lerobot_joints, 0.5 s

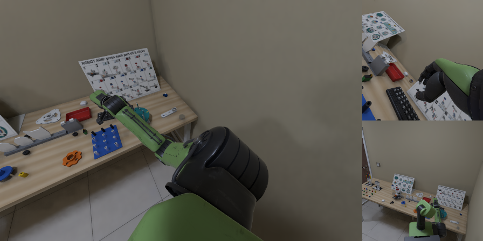R joints 29 10 99 -59 0, 693 -244 146, 54 -17 -83, 84 1 54, 26, tips 15 26 125, 24 68 125, 6 67 125, -10 40 66. Torso joints 632. Base. Head -58 50. Camera 91 -65 583, 34 -54 -77, -85 -53 0
{"j1.pos": 29.5, "j2.pos": 10.0, "j3.pos": 99.5, "j4.pos": -59.0, "j5.pos": 0.2, "grip.pos": 27, "thumb_x.pos": 14.8, "thumb_y.pos": 26.1, "thumb_z.pos": 124.6, "index_x.pos": 24.3, "index_y.pos": 67.6, "index_z.pos": 125.4, "middle_x.pos": 6.5, "middle_y.pos": 67.2, "middle_z.pos": 125.3, "ring_x.pos": -10.1, "ring_y.pos": 40.1, "ring_z.pos": 65.7, "t1.pos": 631.8, "forward.pos": 0.0, "left.pos": 0.0, "turn_left.pos": 0.0, "pan.pos": -57.9, "tilt.pos": 50.0}

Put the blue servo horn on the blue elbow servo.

{"j1.pos": 30.2, "j2.pos": 10.0, "j3.pos": 99.9, "j4.pos": -60.1, "j5.pos": 0.1, "grip.pos": 27, "thumb_x.pos": 14.7, "thumb_y.pos": 26.1, "thumb_z.pos": 124.6, "index_x.pos": 24.3, "index_y.pos": 67.6, "index_z.pos": 125.4, "middle_x.pos": 6.4, "middle_y.pos": 67.2, "middle_z.pos": 125.3, "ring_x.pos": -10.4, "ring_y.pos": 40.2, "ring_z.pos": 65.2, "t1.pos": 602.0, "forward.pos": 0.0, "left.pos": 0.0, "turn_left.pos": 0.0, "pan.pos": -57.9, "tilt.pos": 50.0}
